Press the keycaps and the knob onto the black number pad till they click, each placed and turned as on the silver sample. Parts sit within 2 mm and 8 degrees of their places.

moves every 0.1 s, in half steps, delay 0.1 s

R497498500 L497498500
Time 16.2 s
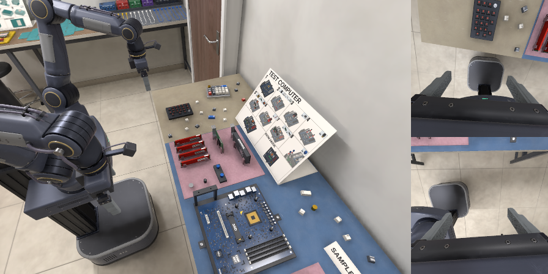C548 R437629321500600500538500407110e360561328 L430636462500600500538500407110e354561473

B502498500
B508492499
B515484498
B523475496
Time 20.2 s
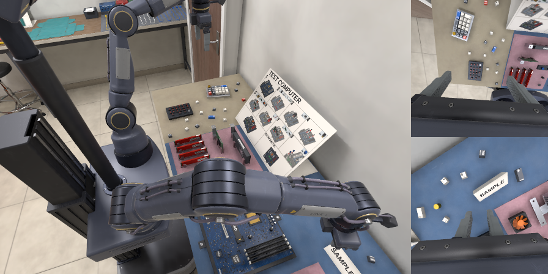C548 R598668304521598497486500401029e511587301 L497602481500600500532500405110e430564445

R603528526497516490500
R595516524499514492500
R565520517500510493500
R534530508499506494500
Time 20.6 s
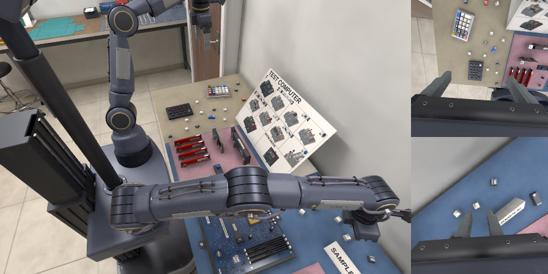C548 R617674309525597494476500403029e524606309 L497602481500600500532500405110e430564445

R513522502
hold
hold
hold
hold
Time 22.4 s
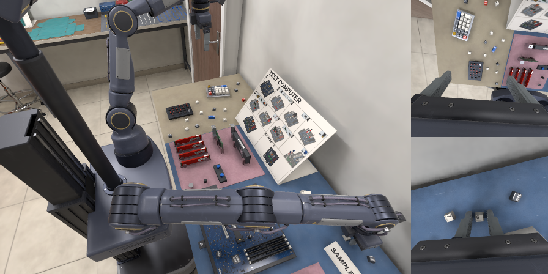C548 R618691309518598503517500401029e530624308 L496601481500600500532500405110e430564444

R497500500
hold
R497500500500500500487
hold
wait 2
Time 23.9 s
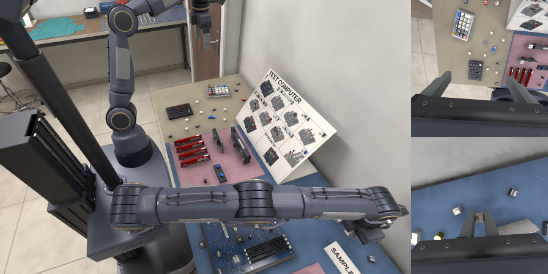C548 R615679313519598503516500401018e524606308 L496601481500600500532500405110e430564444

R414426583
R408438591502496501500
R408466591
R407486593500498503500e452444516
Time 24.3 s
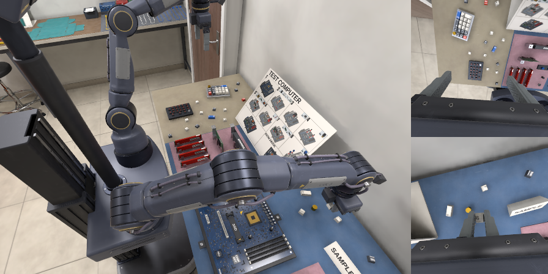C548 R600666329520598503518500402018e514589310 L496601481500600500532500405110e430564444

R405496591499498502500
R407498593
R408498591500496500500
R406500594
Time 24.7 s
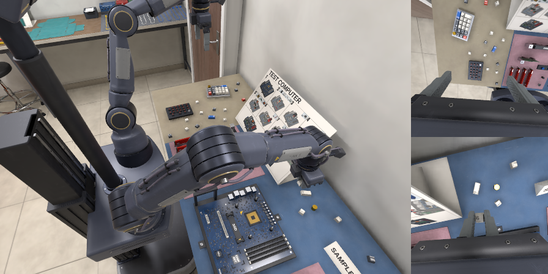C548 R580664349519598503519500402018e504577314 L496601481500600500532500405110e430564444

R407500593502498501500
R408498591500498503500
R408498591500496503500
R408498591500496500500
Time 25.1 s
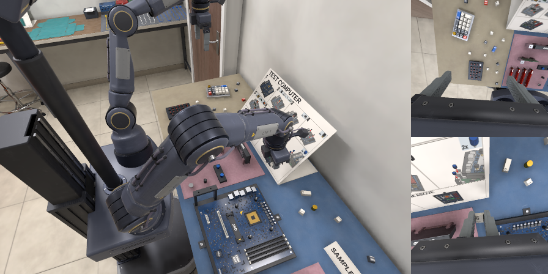C548 R559664371519598504522500402018e495570323 L496601481500600500532500405110e430564445

R405500591
R405500591500498500500
R408500591
R409498589502496501500
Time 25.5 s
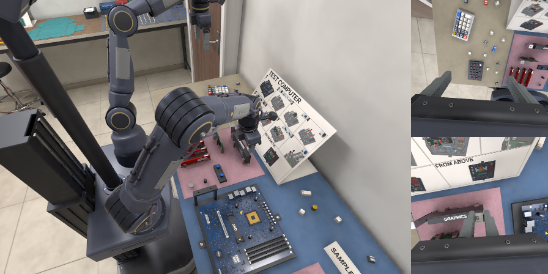C548 R541664388519598504523499403018e490569330 L496601481500600500532500405110e430564445

R407498593
R407498593
R407498593500498500500
R409498589500496500500
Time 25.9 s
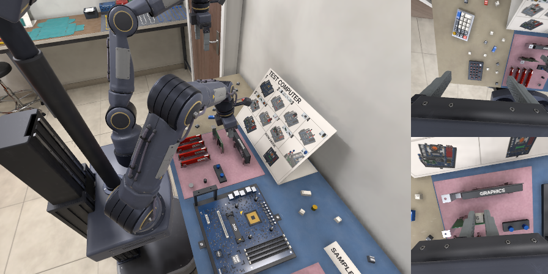C548 R520664410519598504525500403018e482569346 L496601481500600500532500405110e430564445

R407500590e474518563
R408500591502498501500
R408498591502496501500
R407498593
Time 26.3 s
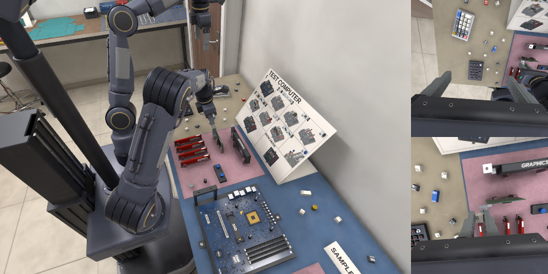C548 R503664427518598505527499404018e478572356 L496601482500600500532500405110e430564445

R409498589501498498500
R409500589501498498500
R405516591502496501500
R409538589
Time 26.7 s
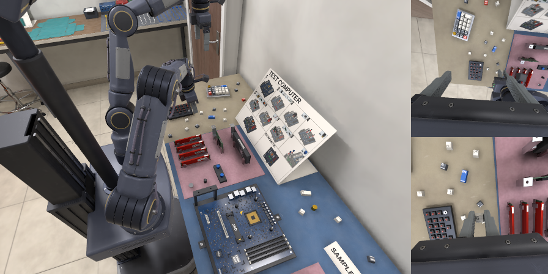C548 R481664450518598505529499404018e465582375 L496601481500600500532500405110e430564444

R413556585500498500500
R419566579501498498500
R437566560
R465554533503498500500
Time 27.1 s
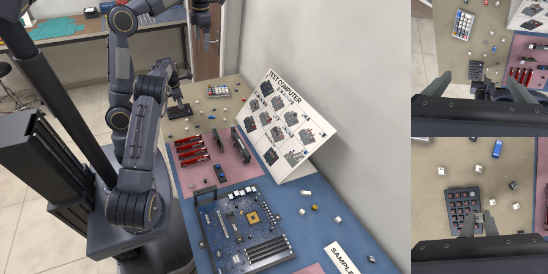C548 R464677468518598505530499405018e455600390 L496602482500600500532500405110e430564444

R488528513
R496510502
R498500499
hold
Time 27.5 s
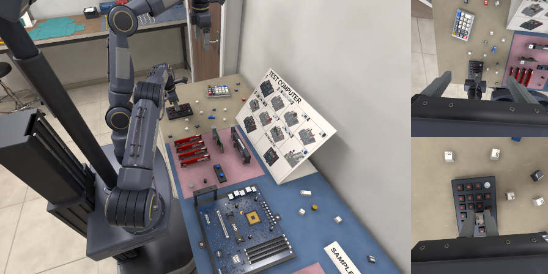C548 R461683471518598506531500405018e454603392 L496601481500600500532500405110e431564444

hold
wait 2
R501498496
hold
hold
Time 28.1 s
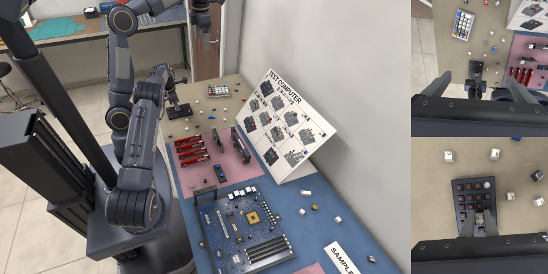C548 R461682471518598506531500405018e454603392 L496602481500600500532500405110e430564444

hold
R500504497
R498510496
R498510496
hold
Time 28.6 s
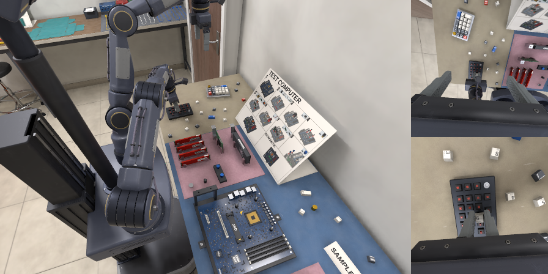C548 R461684471518598506531500405018e454604392 L496602482500600500532500405110e430564444

hold
hold
R500498497500500500510
hold
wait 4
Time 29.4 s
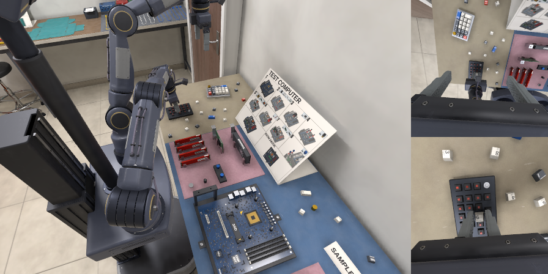C548 R461684471518598506531500405028e454604392 L496602481500600500532500405110e430564444

R498492499
R498482499
R497478510
R495482526
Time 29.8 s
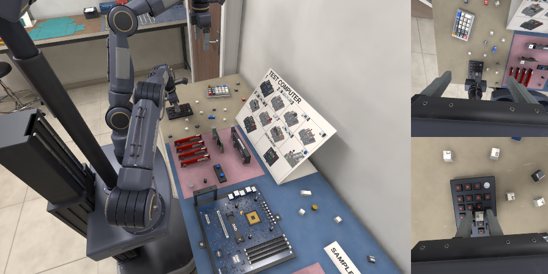C548 R461682471518598506531500405028e454604392 L496602481500600500532500405110e430564444

R495498526
R496512512
R499512502
R500506497
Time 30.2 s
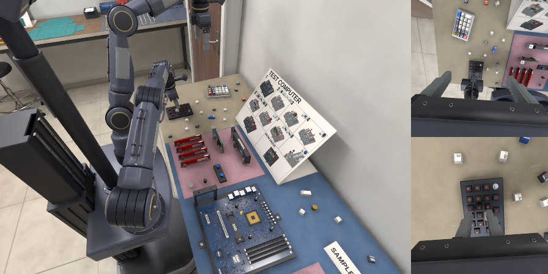C548 R460682475518598506531500405028e452610395 L496602482500600500532500405110e430564444

hold
hold
R500492497
R502476494
R514452485
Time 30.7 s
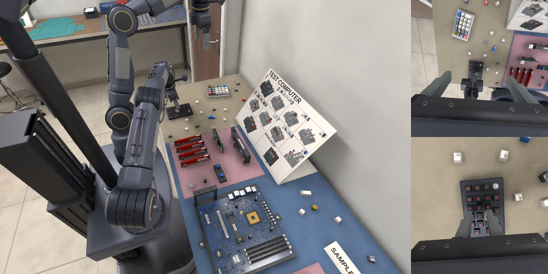C548 R460681475518598506531500405028e452610395 L496602482500600500532500405110e430564444

R529436469
R556422442501498498500
R583410417501498496500
R597420406501498496500
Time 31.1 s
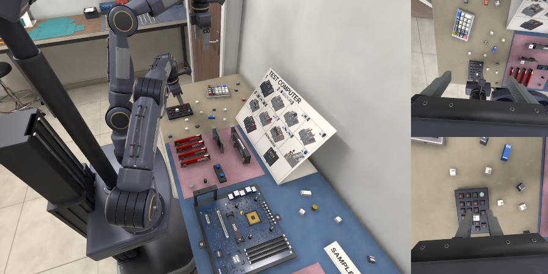C548 R472665465519598507532500405028e459591384 L496602481500600500532500405110e430564444

R597440403e560420415
R596470404500498497500
R597488406500496497500
R598498404500496497500
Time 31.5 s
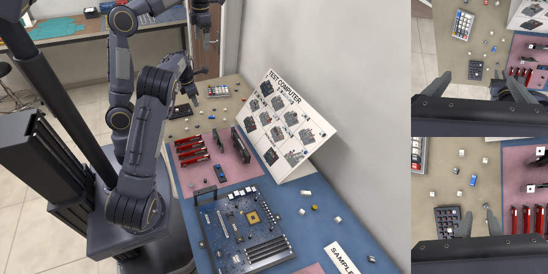C548 R493657445521597508534500406028e471576366 L496602481500600500532500405110e431564444

R594498406500498497500
R597498403501498496500
R596498404
R593498407501498498500
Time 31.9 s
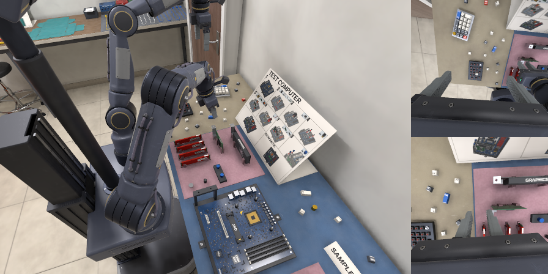C548 R513657425523597509536500407028e479570351 L496601481500600500532500405110e430564444

R596498404500498497500
R597498403501498496500
R596498404501498496500
R593498407502498497500
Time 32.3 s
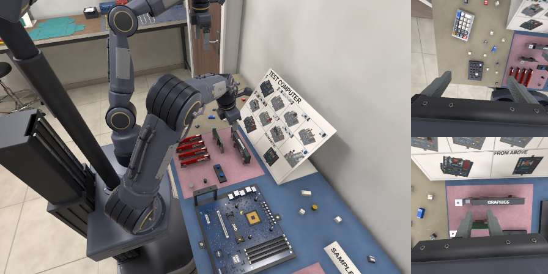C548 R533657406525596510537500407028e486568337 L496601481500600500532500405110e430564445

R597498406501498498500
R596498407500496497500
R596498407501496496500
R593498407
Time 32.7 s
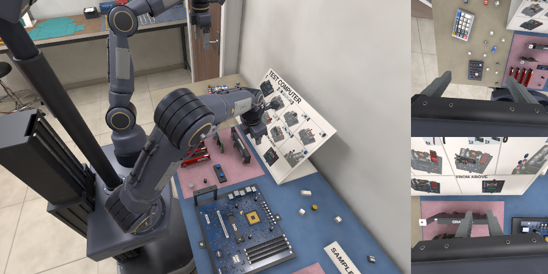C548 R554657386526596512540500408028e492569325 L496601481500600500532500405110e430564445

R594498406501498496500
R596500404501498496500
R594500406
R596500407502498497500
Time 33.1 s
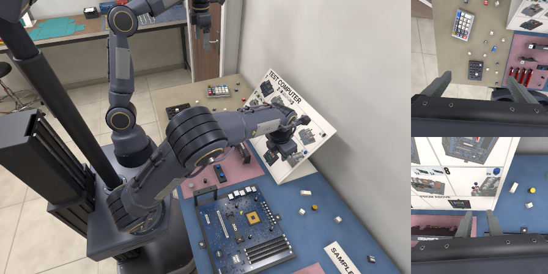C548 R574657367528595513541500409028e498573316 L496601481500600500532500405110e430564445

R597502406
R597520406501498496500
R593544407501496496500
R595570409
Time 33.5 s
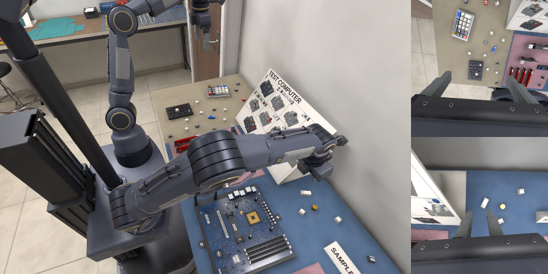C548 R594662347530594515543500410028e508582310 L496601481500600500532500405110e430564445

R594588406501498496500
R588590414501498496500
R579578422501498496500
R554562446
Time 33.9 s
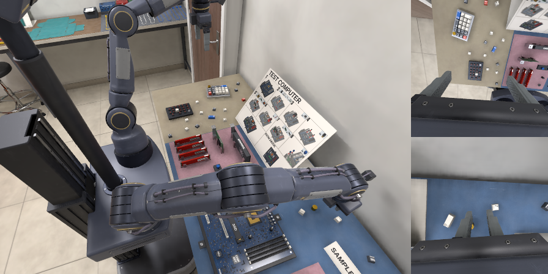C548 R614680329531594516545500411028e522602305 L497601481500600500532500405110e430564444

R529548472
R509540492
R500536500
R497522500
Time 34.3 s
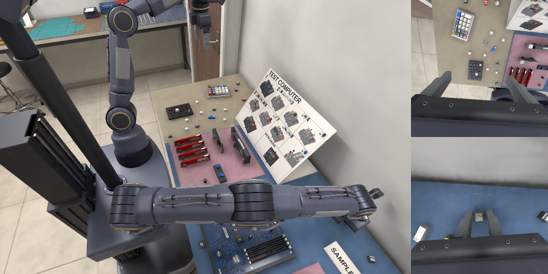C548 R617690325531594516545500411028e525610304 L496601481500600500532500405110e430564444

R500506500
hold
hold
R499502502501500498488
hold
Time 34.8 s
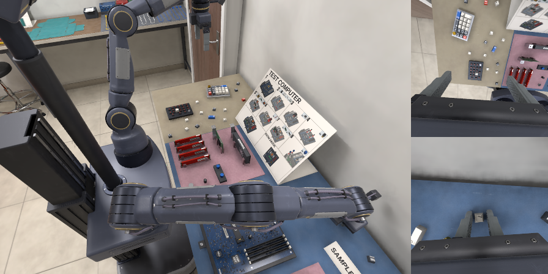C548 R617690325532594516545500411028e525610304 L496601481500600500532500405110e430564444

hold
hold
R497498500
R497482500
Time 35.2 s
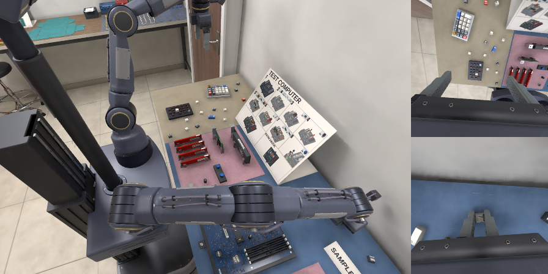C548 R618690325532593516545500411018e525610304 L496601481500600500532500405110e430564445

R496462502
R485442513500496500500
R467434530500492500500e477450497
R442418559500484500500e461426498
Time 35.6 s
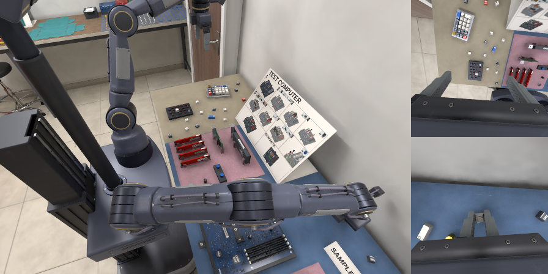C548 R616684326532593517546500411018e523606304 L497601481500600500532500405110e430564444

R417408583500478500500e449412504
R403400594500476500500e440412510
R399400599500476500500e439422511
R400434598499474502500e450440512
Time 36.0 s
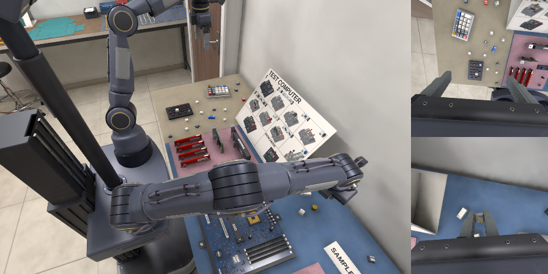C548 R599663344530593521559500419018e509584304 L496601481500600500532500405110e430564444

R400474598499474502500
R402498596500474503500
R399500599502474501500
R402498596502474501500
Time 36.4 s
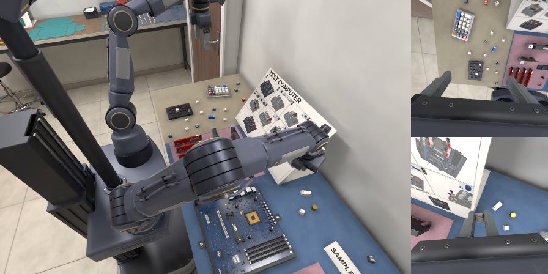C548 R578657364524593526573500432018e502576308 L496601481500600500532500405110e430564445

R402498596500474500500
R403498594500476500500
R401498593502476501500
R401498593502474501500
